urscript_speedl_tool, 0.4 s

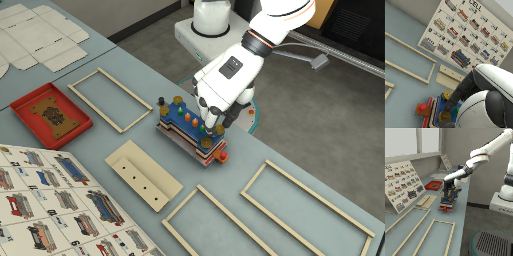R 78 460 329, 0 100 0, -81 0 -59, 9, tips 21 46 176, 23 88 178, 10 64 88, -15 61 79, -31 60 72. Base. Camera 561, 2 82 58, 100 -2 0

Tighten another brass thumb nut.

speedl(in_tool([0.001, 0.001, -0.002, 0.00, 0.00, 0.00]), a=5)
rq_move(225)
set_thumb([-0.002, -0.022, 0.003])
set_index([-0.002, 0.020, 0.003])
set_middle([0.000, 0.000, 0.000])
set_ring([0.000, 0.000, 0.000])
set_little([0.000, 0.000, 0.000])
set_base([0.000, 0.000, 0.000])
